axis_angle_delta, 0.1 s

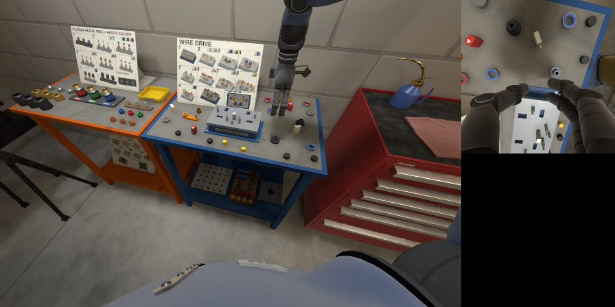R 690 -238 127, -5 -1 -100, -97 23 4, 34, tips 0 -29 177, 15 27 178, -15 28 178. Base. Camera 133 -11 535, 63 -4 -77, -7 -100 0

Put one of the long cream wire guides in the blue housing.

position: -1.2 -5.9 0.1; rotation: 0.03 -0.11 0.99 14.1; gripper: 3.4; thumb: 0.0 0.0 0.0; index: 0.0 0.1 -0.1; middle: 0.0 0.0 0.0
base: 0.0 0.0 0.0
